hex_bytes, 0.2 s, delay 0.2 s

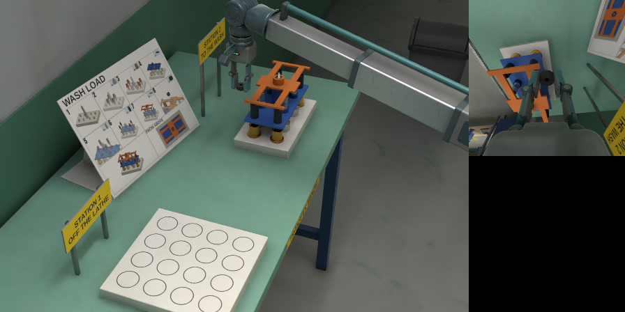R 18 968 1665, 0 100 0, -88 0 47, 27. Base. Camera 1138, 0 59 81, 100 0 0

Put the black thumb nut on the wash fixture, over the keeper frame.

7487727B7800807637FFF800800800
